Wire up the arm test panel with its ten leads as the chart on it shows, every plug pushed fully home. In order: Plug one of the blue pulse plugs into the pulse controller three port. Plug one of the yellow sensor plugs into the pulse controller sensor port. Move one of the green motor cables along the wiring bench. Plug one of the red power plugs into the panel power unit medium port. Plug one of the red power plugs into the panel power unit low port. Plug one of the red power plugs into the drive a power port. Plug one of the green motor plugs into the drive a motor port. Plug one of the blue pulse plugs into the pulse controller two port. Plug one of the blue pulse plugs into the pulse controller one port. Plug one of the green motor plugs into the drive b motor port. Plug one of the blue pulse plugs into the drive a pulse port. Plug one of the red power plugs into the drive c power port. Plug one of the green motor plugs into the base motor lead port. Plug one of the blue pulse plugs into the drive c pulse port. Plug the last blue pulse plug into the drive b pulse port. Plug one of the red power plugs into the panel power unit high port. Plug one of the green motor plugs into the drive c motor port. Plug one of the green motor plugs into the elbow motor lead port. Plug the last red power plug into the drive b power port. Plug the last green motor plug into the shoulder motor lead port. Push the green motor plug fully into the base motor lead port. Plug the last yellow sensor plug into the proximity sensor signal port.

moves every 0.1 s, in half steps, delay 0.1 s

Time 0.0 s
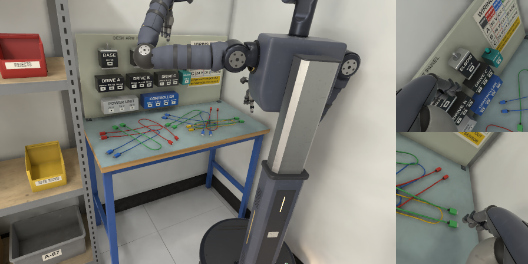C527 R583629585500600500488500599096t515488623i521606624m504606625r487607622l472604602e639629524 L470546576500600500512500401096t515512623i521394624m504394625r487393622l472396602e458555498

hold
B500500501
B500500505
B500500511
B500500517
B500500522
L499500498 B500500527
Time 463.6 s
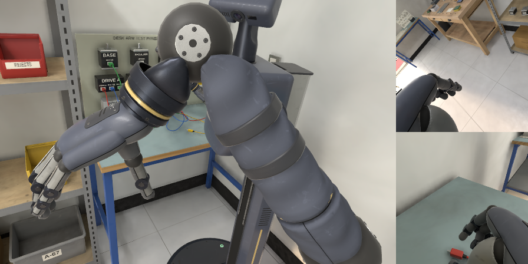C527 R535651641539580545576499435019t515523624i515571625m506543574r490540566l479539560e499559581 L475561318500600500599500517096t515512623i521394624m504394625r487393622l472396602e553570310

R499510498501500502500
R498500499
hold
R502502499t500503500i500498500
R512516499i500497500
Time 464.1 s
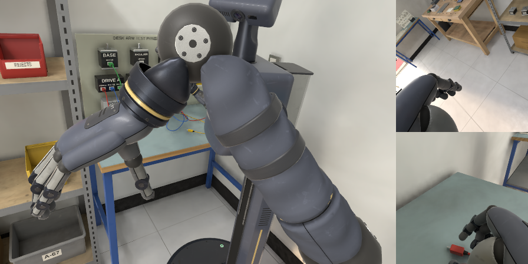C527 R535654641539580545576500435019t515523624i515571625m506543574r490540566l479539560e500560582 L475562318500600500599500517096t515512623i521394624m504394625r487393622l472396602e553571310

R523532494e529522507
R523542492t500504499i500498500e538528511
R514546492t501514496i501487497m500500498r500500498l500501498e539534508
R512538497t500502500i500498500m500501500r501500500l500501500
R506528500t501510498i501490498m500500498r500500498l500500499
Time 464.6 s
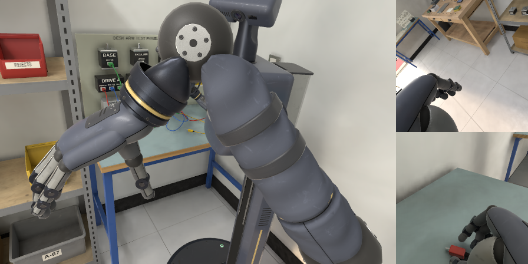C527 R540663639539580545576500435005t515533622i516563624m506543573r490540565l479539559e509567584 L476561318500600500599500517096t515512623i521394624m504394625r487393622l472396602e553570310

R502516501t499492502i499506502m500500502r500500501l500499501
hold
R499500498t499491502
Rt499493501
Rt499495501
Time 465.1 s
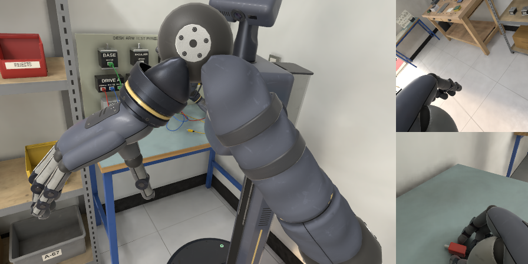C527 R540666639539580545576500435012t515528624i515567625m506543575r490540566l478539559e511569584 L476562318500600500599500517096t515512623i521394624m504394625r487393622l472396602e553571310

Rt499503501i500496500
Rt499505500i500495500
Rt499506500i500494500
Rt499507499i500494500
Rt499506500i501494500
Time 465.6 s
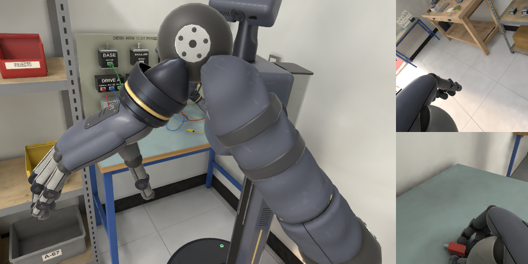C527 R540666639539580546576500435006t516531625i515561626m506543575r490540566l478539560e511569584 L475562318500600500599500517096t515512623i521394624m504394625r487393622l472396602e553571310

Rt499506500i501494500
Rt499501499i500497499
Rt500506498i501493498m500500499r500500499l501501499
Rt500511496i502489496m500500497r500500497l501501498
Rt500514495i502487495l501500497
